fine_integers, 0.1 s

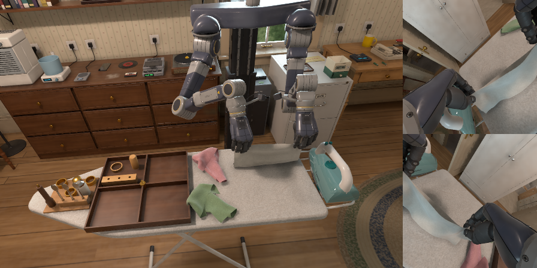R 499 -115 998, -7 -1 -100, 99 14 -7, 0, tips 16 39 124, 23 51 126, 4 48 126, -13 47 122, -28 49 110. L 501 94 998, -8 1 -100, -99 14 8, 0, tips 13 -37 125, 20 -51 126, 4 -51 126, -13 -47 122, -28 -49 109. Base. Camera 1173 -302 1649, -77 3 -64, 8 100 -5
49932,-11484,99831,-20315,-23319,892,0,1579,3899,12415,2266,5101,12591,440,4841,12567,-1283,4668,12200,-2810,4933,10953,50090,9433,99793,20243,-23344,-903,0,1348,-3739,12512,2006,-5142,12592,399,-5129,12630,-1282,-4658,12184,-2760,-4873,10947,0,0,0

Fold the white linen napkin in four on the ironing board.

51746,-11507,98774,-20139,-23118,1362,0,1724,5600,11761,2046,4049,12179,463,4313,12317,-1283,4663,12201,-2801,4931,10954,52003,9394,98742,20056,-23131,-1282,46,1654,-5861,11724,1957,-3908,12113,455,-4410,12257,-1281,-4651,12184,-2751,-4870,10948,-9,3,2
